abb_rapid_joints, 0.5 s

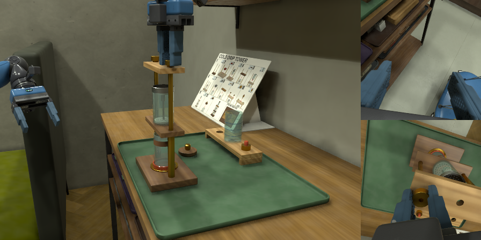R joints -13 71 36 0 -107 166, 733 -64 312, 0 0 -100, -45 89 0, 22. L joints 30 -4 113 50 -107 100, 426 226 111, 30 -68 -67, -92 -40 0, 80. Torso joints 756. Base. Camera 519 -718 378, 33 90 -29, 94 -34 0
T_ROB_R: MoveAbsJ [-13.0,71.1,36.1,0.1,-107.1,166.0], vmax, fine, tool0;
T_ROB_R: g_MoveTo 22.4;
T_ROB_L: MoveAbsJ [30.2,-4.3,112.7,50.4,-106.9,99.8], vmax, fine, tool0;
T_ROB_L: g_MoveTo 79.9;
Set_torso [756.2];
Set_base [0.0,0.0,0.0];

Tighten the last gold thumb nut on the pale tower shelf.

T_ROB_R: MoveAbsJ [-13.0,71.3,35.5,0.1,-106.7,166.0], vmax, fine, tool0;
T_ROB_R: g_MoveTo 33.4;
Set_base [0.1,0.0,0.0];
